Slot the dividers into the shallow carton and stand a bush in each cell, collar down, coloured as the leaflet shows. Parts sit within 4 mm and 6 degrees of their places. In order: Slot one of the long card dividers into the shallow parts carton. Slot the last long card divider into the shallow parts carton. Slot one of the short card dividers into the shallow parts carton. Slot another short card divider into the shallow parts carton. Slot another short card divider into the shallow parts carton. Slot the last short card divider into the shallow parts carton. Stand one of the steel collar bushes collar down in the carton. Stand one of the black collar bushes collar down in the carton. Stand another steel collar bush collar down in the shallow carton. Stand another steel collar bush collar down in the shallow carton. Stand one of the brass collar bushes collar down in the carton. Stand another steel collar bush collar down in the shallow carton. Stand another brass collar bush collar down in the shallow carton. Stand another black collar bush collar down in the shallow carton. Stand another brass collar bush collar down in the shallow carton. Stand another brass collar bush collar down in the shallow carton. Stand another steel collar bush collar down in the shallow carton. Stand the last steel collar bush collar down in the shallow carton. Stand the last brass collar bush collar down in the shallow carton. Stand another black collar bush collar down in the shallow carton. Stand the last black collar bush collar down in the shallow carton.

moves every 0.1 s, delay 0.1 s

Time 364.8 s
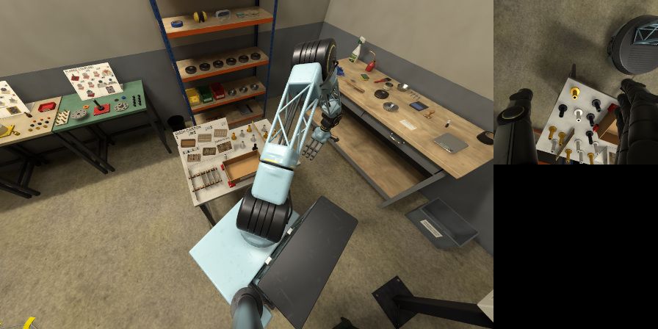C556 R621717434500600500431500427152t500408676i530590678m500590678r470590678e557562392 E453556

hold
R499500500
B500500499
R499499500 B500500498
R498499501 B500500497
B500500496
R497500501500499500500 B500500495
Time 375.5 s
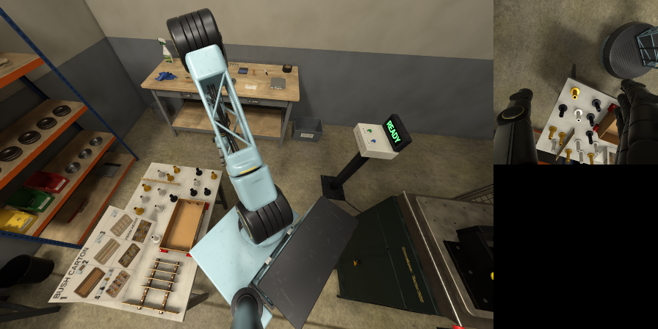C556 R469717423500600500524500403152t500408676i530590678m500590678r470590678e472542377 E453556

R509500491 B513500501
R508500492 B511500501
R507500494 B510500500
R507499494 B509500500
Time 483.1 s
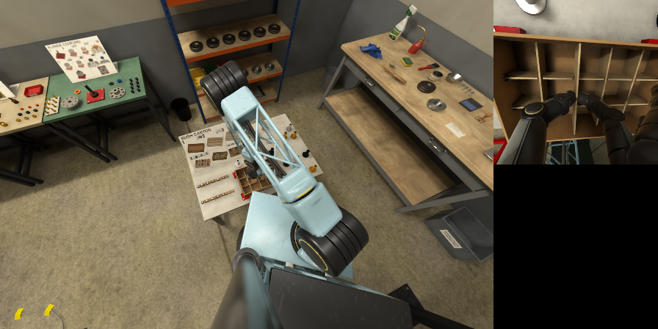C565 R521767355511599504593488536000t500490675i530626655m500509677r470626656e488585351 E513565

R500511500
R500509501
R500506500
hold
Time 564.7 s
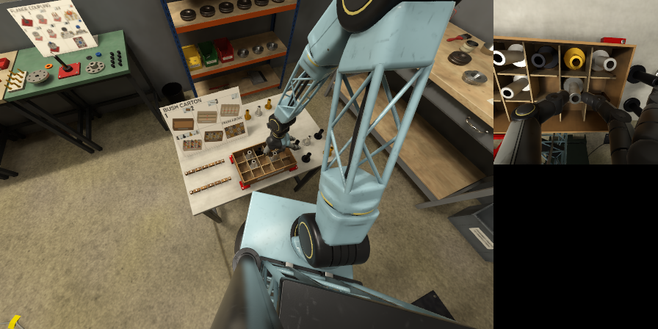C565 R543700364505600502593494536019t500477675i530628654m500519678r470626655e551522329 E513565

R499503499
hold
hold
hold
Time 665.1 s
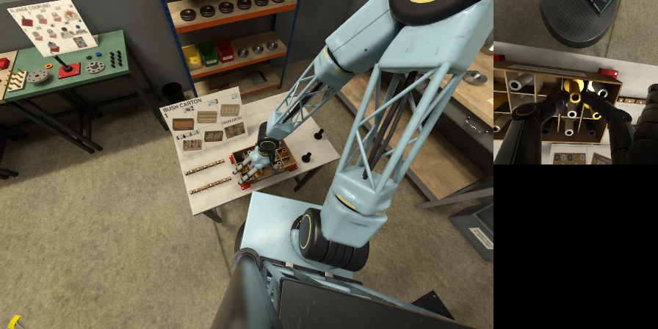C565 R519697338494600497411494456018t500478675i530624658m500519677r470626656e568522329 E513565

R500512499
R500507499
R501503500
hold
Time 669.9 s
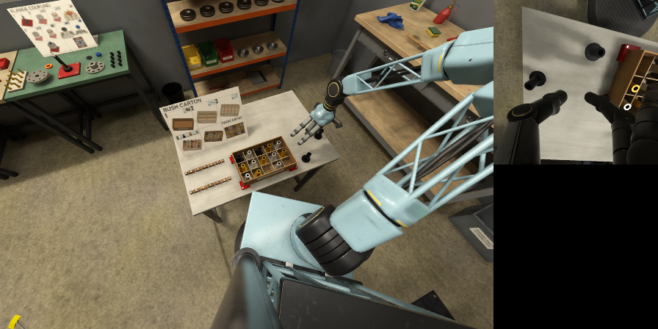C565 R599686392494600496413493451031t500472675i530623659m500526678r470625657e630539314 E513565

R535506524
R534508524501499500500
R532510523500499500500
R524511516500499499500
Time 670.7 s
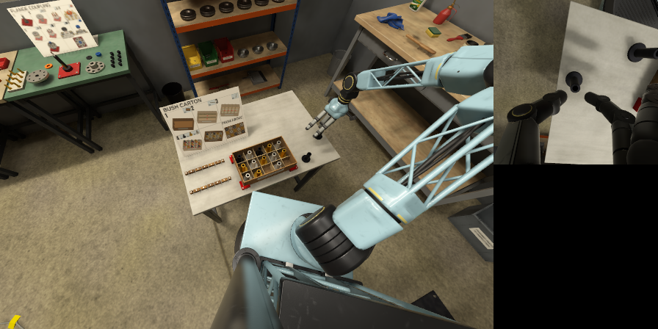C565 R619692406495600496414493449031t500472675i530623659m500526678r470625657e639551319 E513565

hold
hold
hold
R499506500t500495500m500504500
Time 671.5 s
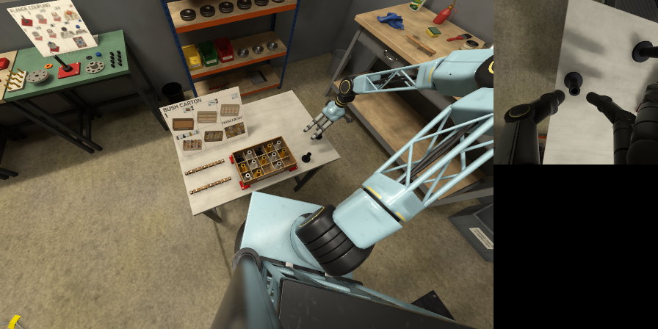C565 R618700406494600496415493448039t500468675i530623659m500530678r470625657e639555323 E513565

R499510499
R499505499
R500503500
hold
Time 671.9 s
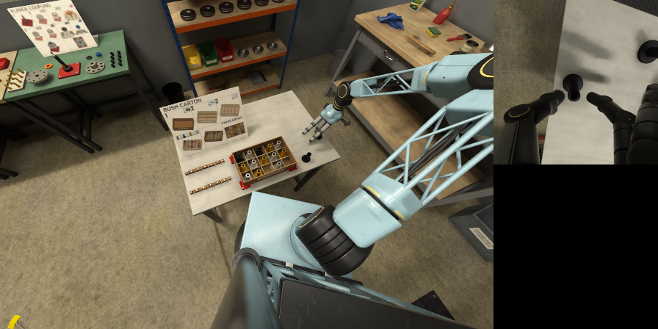C565 R618703406494600497415493448040t500467675i530623659m500530678r470625657e640556324 E513565

hold
hold
R501500499t500503500i500502498m500497500
R502500499t500506500m500493500
R502500499t500509500m500490500
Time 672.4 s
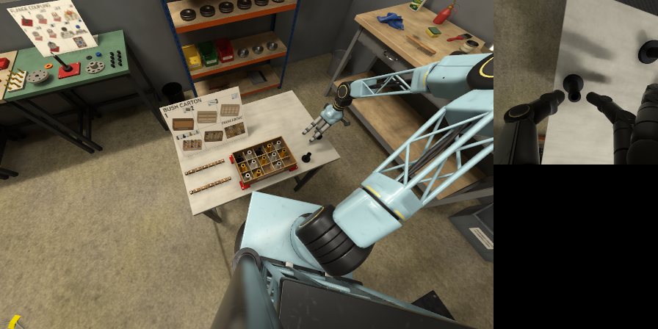C565 R618703405494600497415493448036t500469675i530622659m500528678r470625657e640556324 E513565

Rt500501500m500498499
Rt500507498i500500499m500489496r500497502
Rt500501500i500503497m500498500r500499500
Rt500503500m500498501r500501499
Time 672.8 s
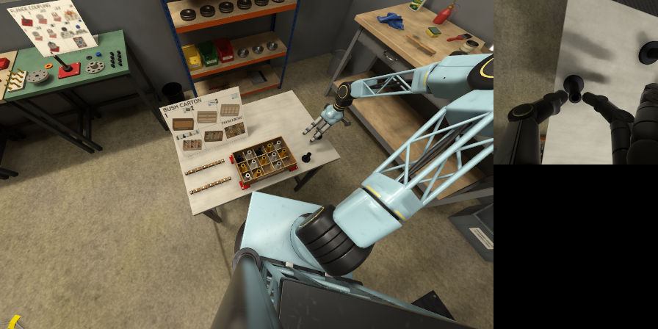C565 R618703405494600497415493448022t500475675i530619662m500520676r470622659e640556324 E513565

Rt500500501m500500501r500502498
Rt500507498i500501499m500488496r500496503
Rt500514495i500497502m500478491r500493506
Rt500517494i500493505m500475489r500492506
Rt500518494i500493505m500475489r500492506
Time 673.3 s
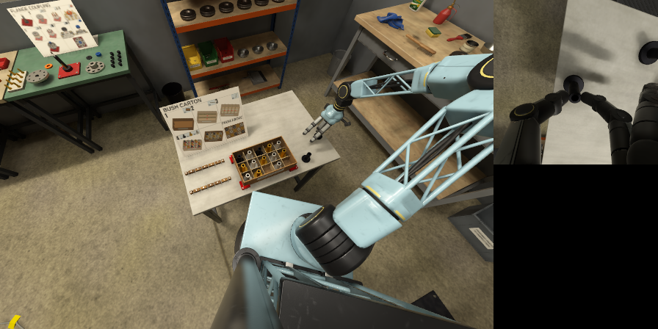C565 R618703405494600497415493448019t500476675i530616664m500518677r470620661e640556324 E513565

Ri500504497r500506495
Ri500505497m500475489r500507495
Ri500504497r500507494
Rt500517493i500504497r500505496
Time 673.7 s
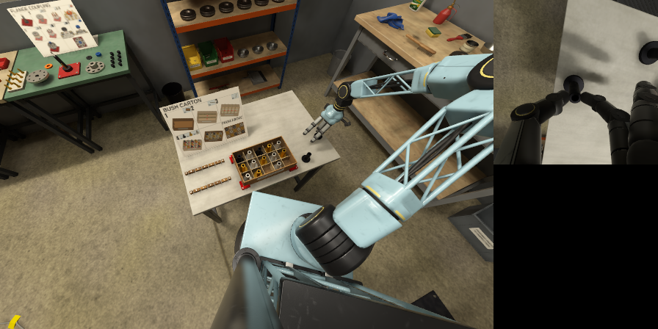C565 R618703405494600497415493448018t500477675i530614666m500518677r470622659e640556324 E513565

Ri500506495
hold
Ri500504497
hold
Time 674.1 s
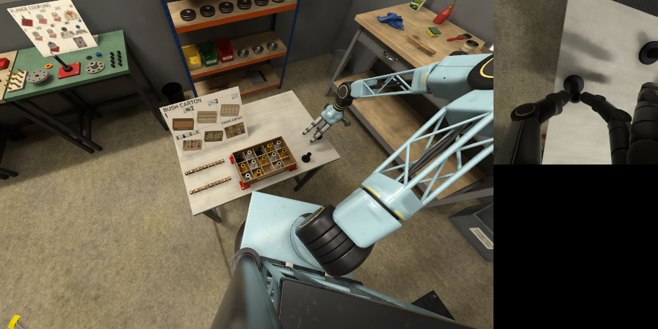C565 R618703405494600497415493448018t500477675i530616664m500518677r470626655e640556324 E513565

hold
hold
R499490500e501495495
R498478500e499488490
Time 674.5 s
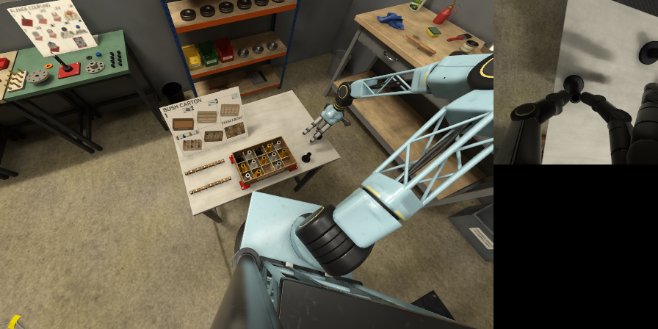C565 R618703405494600497415493448018t500477675i530620661m500518677r470626656e640556323 E513565

R499467500e496482486
R499461500e495480485
R497461499500500500500e494479484
R493464496
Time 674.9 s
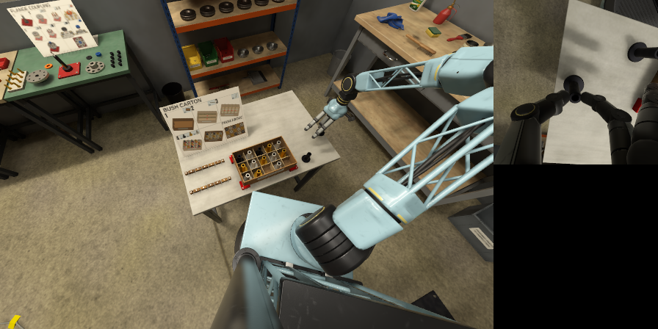C565 R618689405494600497415494448018t500477675i530621661m500518677r470626656e638548317 E513565

R483473489
R474482481
R469489477500499500500
R468492476
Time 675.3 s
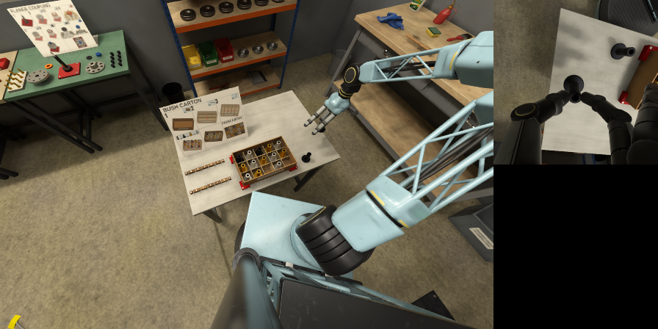C565 R609679399495600497415494448018t500477675i530621661m500518677r470626656e632538311 E513565

R468494476
R468495476499499500500
R468496476
R468497477
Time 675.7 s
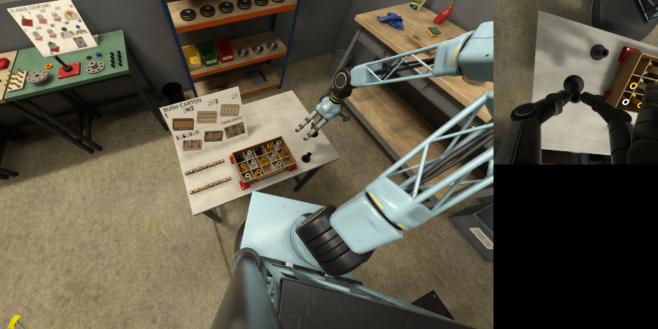C565 R596677389495600497416495447018t500477675i530621661m500518677r470626656e625530308 E513565

R468497477
R469497477
R469497477e489490495
R468498477500499501500e488491496
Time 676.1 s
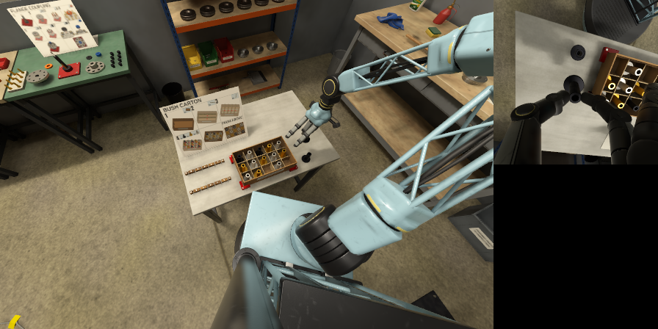C565 R582676380495600497416495447018t500477675i530621661m500518677r470626656e618524306 E513565

R468499477
R468500477
R469500476
R470501476499499500500
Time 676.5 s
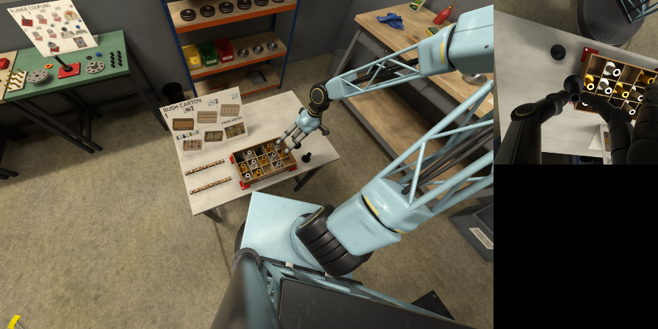C565 R568676370495600497416494446018t500477675i530621661m500518677r470626656e610519305 E513565

R470500477
R468500477
R468500477
R468500477500499501500
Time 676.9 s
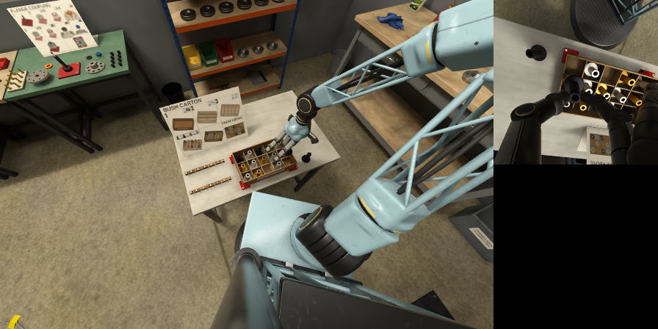C565 R554676360496600497416495445018t500477675i530621661m500518677r470626656e600515306 E513565

R468500477
R468500477
R468502477
R470507478499499500500
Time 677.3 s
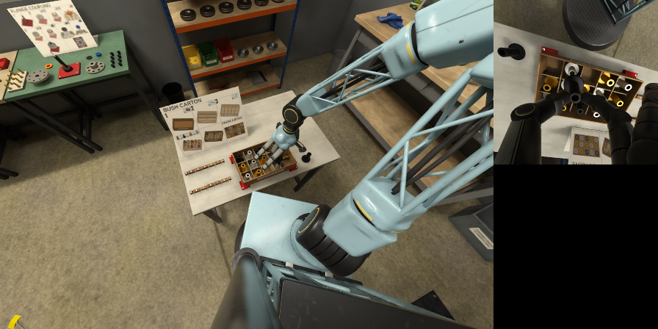C565 R540677350495600497417495445018t500477675i530621661m500518677r470626656e590512306 E513565

R480518485e490509524
R490528492e493516532
R497527497
R498518498
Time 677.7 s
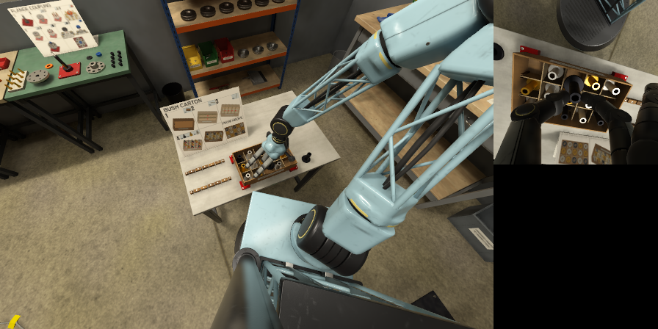C565 R533686344495600496417494444018t500477675i530621661m500518677r470626656e585517317 E513565

R500509499
hold
R501500501
hold
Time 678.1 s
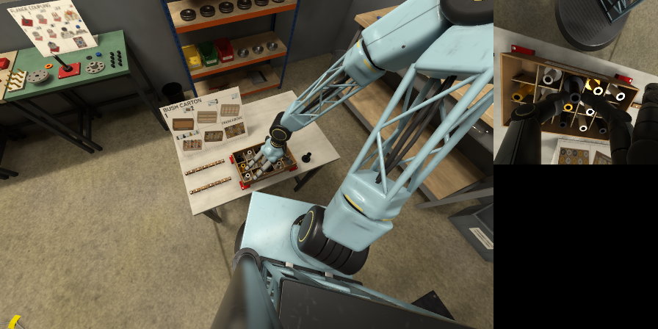C565 R533690344495600496417494444018t500477675i530621661m500518677r470626656e584518320 E513565

hold
R501502498
R501505497
R501509498
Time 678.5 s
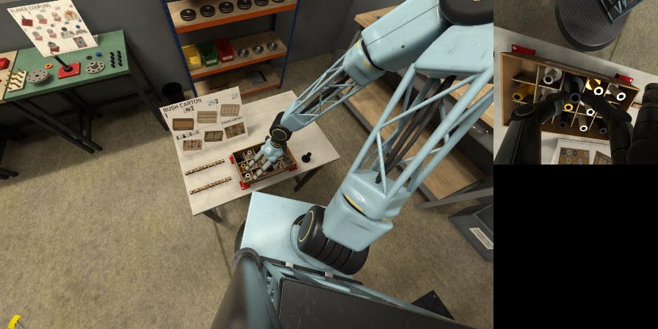C565 R533691344495600496417494444018t500477675i530621661m500518677r470626656e583519321 E513565

R501513499
R501517499
R500517500
R500514501
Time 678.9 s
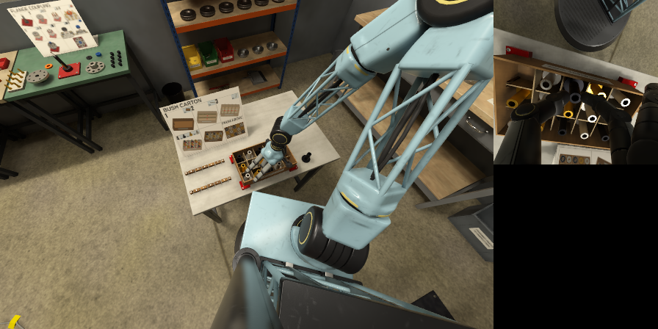C565 R533697344495600496417494444018t500477675i530621661m500518677r470626656e578522328 E513565

R500511500
R500507500
hold
R500500500
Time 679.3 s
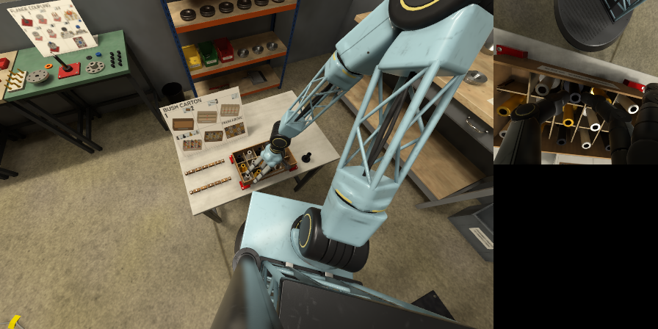C565 R533702344495600496417494444018t500477675i530621661m500518677r470626656e575524331 E513565

hold
hold
hold
R500500500t500509497i500502498m500487495r500501499
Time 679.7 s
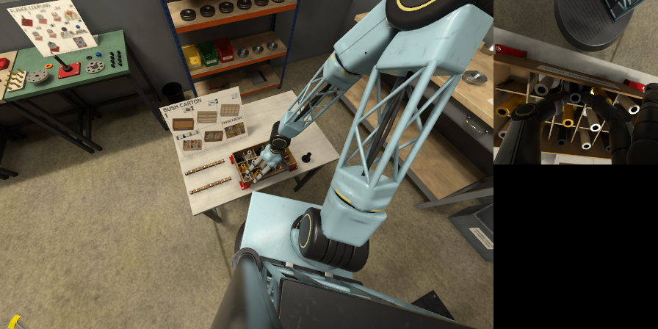C565 R533702344495600496417494444018t500477675i530621661m500518677r470626656e575524331 E513565

R499501499t500499500i500499500m500499500r500499500
Ri500500501m500501500r500499500
hold
Rt500500499i500500501m500501500r500503497
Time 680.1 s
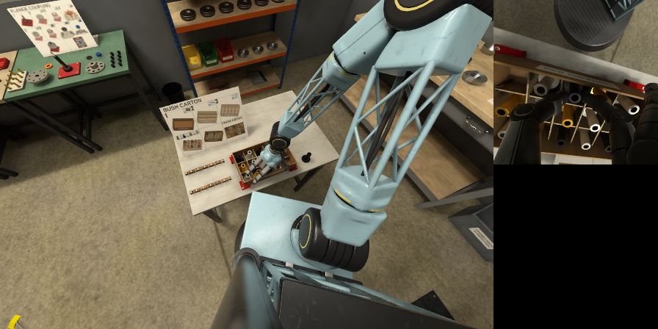C565 R533702344495600496417494444022t500475675i530620661m500520677r470621660e574524332 E513565

Rt500499500i500501500m500501500
Rt500497500i500500501m500503500
Rt500497500i500500501
Rt500497500
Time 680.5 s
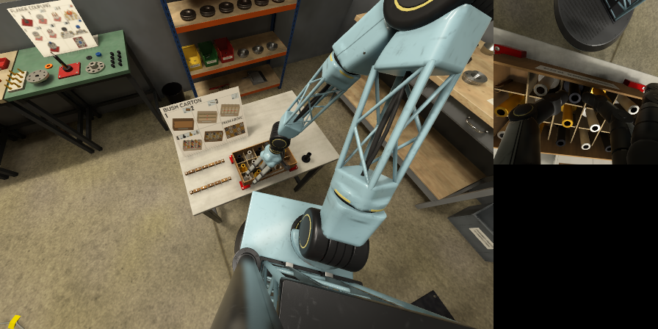C565 R533702344495600496417494444026t500473675i530621661m500522677r470622659e574524332 E513565

Rt500499500i500501499m500503500r500504497
R500498500i500503498r500503497
R500488501i500504496m500503501
R501477501t500499501i500504496r500501499
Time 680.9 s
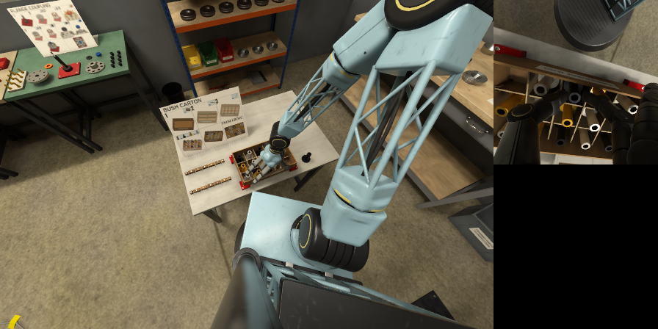C565 R533700344495600496417494444030t500472675i530621660m500525678r470624657e576523330 E513565

R504471501499497500500e522485473
R508471502498494499500e522487474
R512476506496491497500i500501499e525494483
R518482509494488496500
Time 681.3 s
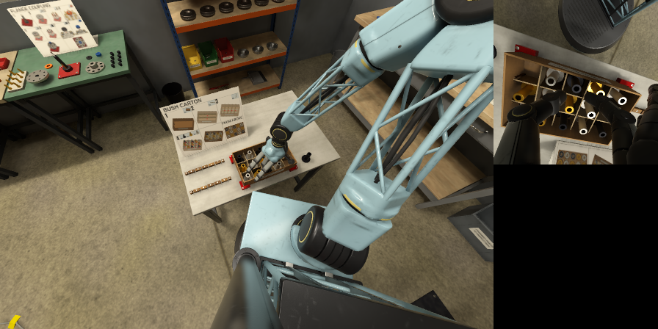C565 R536688345498600494422495438032t500471676i530624657m500526678r470625657e585518320 E513565

R524487512494486495500
R528490514494486494500
R532494514495486494500
R537498514495486494500
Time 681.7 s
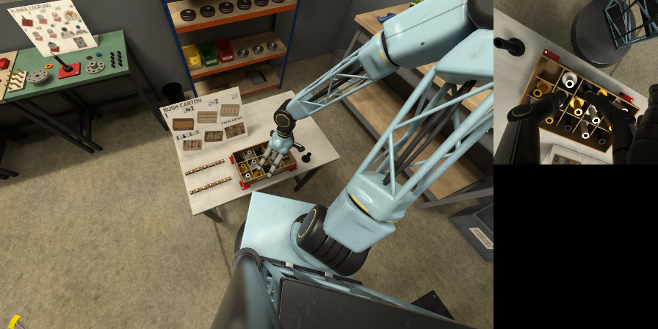C565 R548684350508599486436494423032t500471676i530625657m500526678r470625657e594520318 E513565

R540499515495486493500
R541500516496486493500
R542502517497486493500
R543503516497486492500
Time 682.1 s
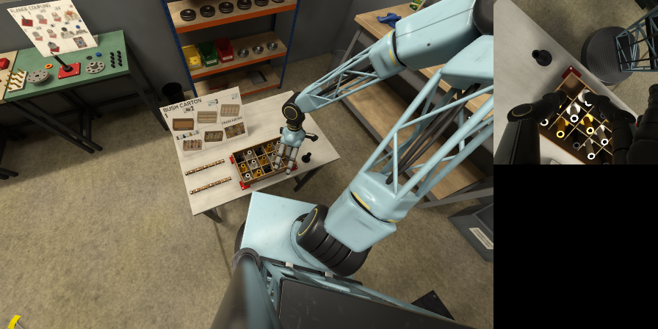C565 R566684356519597483453493412032t500471676i530625657m500526678r470625657e600523319 E513565

R541504515497486491500
R537505514498486492500
R534507513499486492500
R530509511499485491500e501509511
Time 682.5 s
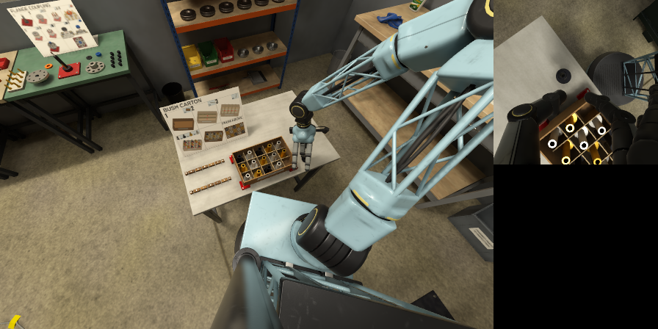C565 R582686362533593484472494404032t500471676i530625657m500526678r470625657e602526322 E513565

R524511509499485491500e499511515
R519513507499487492500
R511513504500491494500
R505512501501494496500
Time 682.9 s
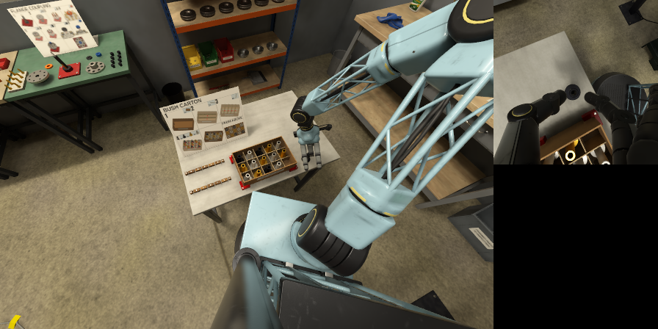C565 R591691365544589490489494401032t500471676i530625657m500526678r470625657e602531328 E513565

R502508500
R501503500500499499500
hold
hold
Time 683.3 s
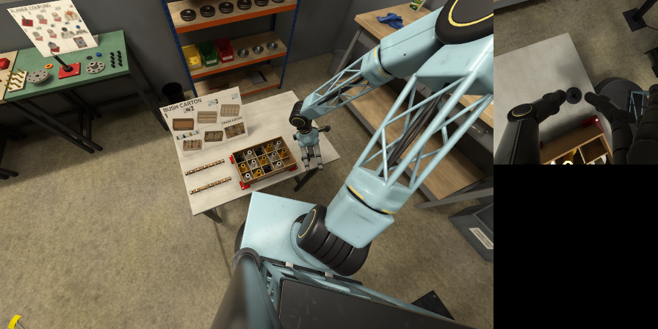C565 R592693365546588491492494401032t500471676i530625657m500526678r470625657e601532330 E513565

hold
R499507500t500499500m500501500
R498513500t500496500m500504500
R498519500
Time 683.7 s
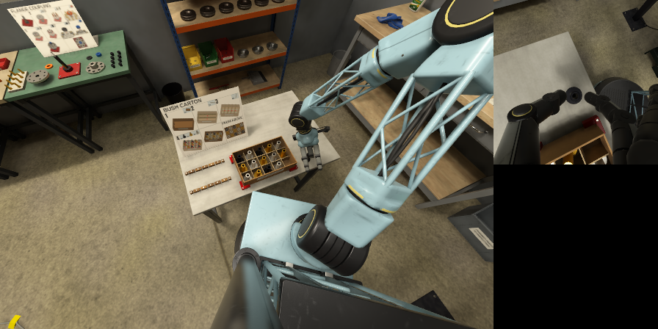C565 R591696365546588491492494401034t500470676i530625657m500527678r470625657e602534333 E513565

R499521499
R500518499
R499511499
R499505499
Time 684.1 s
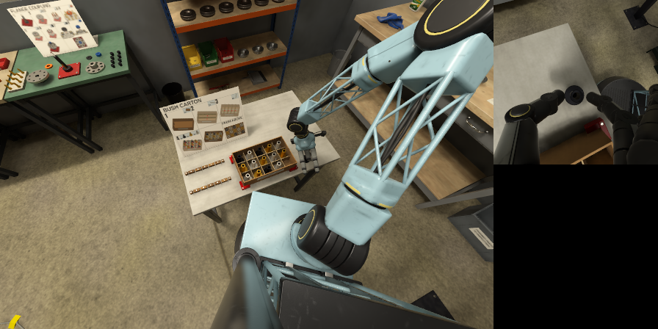C565 R591703365546588491492494401040t500467676i530625657m500530678r470625657e602540338 E513565

R499502499
hold
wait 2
R500500499t500504500m500496500
Rt500508500m500492500
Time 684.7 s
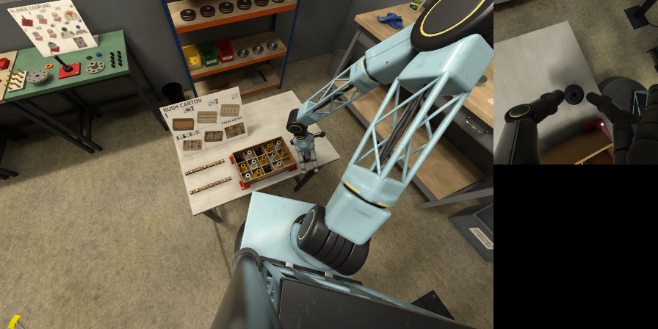C565 R591704364546588491492494401040t500467676i530625657m500530678r470625657e602540339 E513565

R500501499t500511500m500494500
Rt500506500m500494500
Rt500505500m500495500
Rt500504498i500498502m500492497r500498502
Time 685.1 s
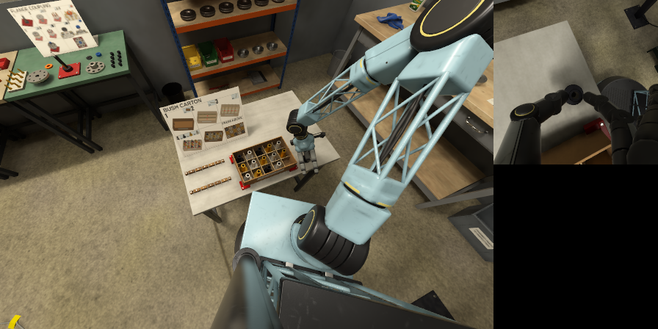C565 R591704364546588491492494401024t500475676i530625657m500523678r470625657e602540339 E513565

Rt500510496i500495505m500484494r500493506
Rt500510496i500493506m500485494
R500499500t500507497i500492506m500490496r500493506
Rt500509497i500492506m500487495r500492506
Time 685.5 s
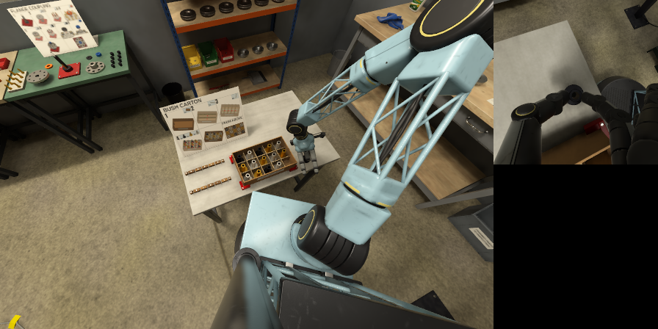C565 R591704364546588491492494401018t500477675i530619662m500519677r470619662e602540339 E513565

Ri500492506m500486495r500492506
Rt500511496i500492505m500484494r500492506
Ri500508493r500507494
Ri500510492r500508494
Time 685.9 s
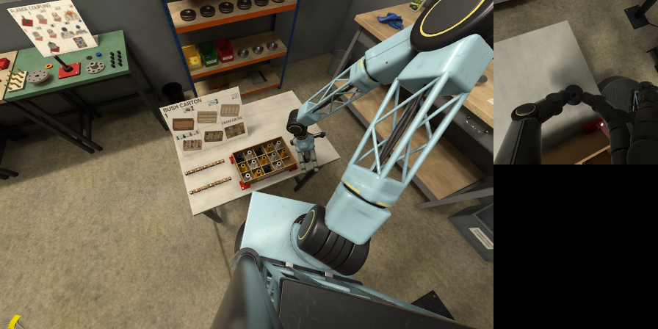C565 R591704364546588491492494401018t500477675i530610668m500519677r470611668e602540339 E513565

Rr500507495
Ri500506495r500508493
Ri500505496r500504496
hold
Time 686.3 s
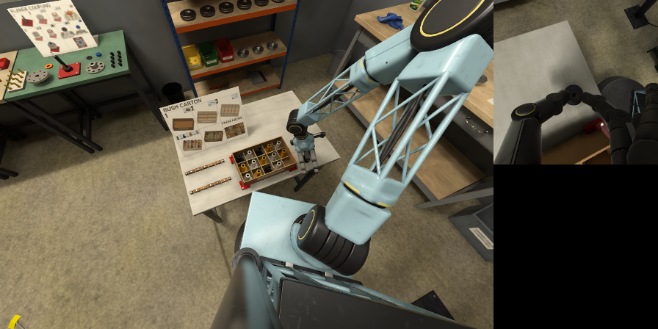C565 R591704364546588491492494401018t500477675i530622659m500519677r470620661e602540339 E513565

Rr500504496
hold
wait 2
R500490499
R501479499e500484484
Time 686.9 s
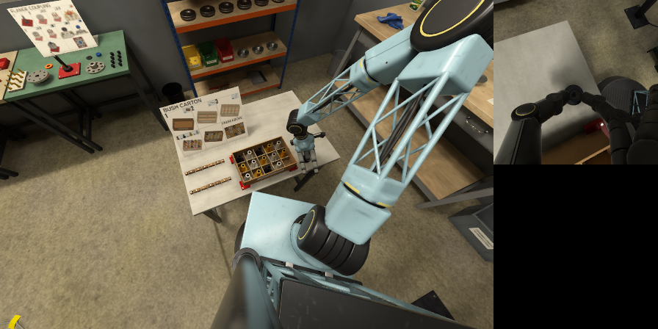C565 R591703364546588491492494401018t500477675i530625657m500519677r470619662e602539338 E513565

R500468499e498477476
R500462501e495473471
R499460502500501500500e493472469
R496462501500502500500e492475472
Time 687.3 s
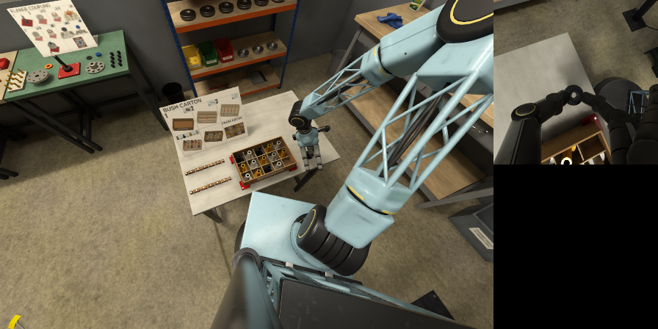C565 R590687364546588491491495401018t500478675i530625657m500518677r470619662e600528326 E513565

R486470497500506500500
R474478492500510500500
R465486490499511499500
R461492490499510500500
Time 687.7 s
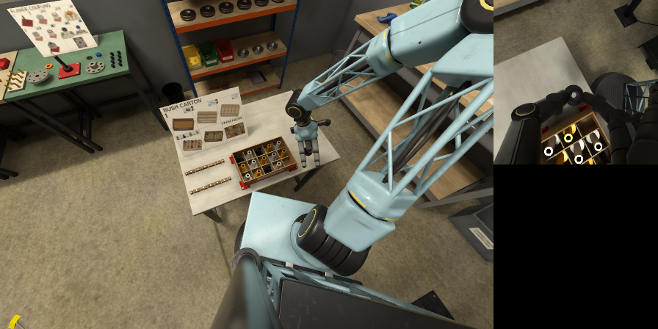C565 R581677362545588486480495402018t500478675i530625657m500518677r470619662e594522321 E513565

R460497491499509500500
R462499491500509500500
R464504492500511500500
R469510493499511500500
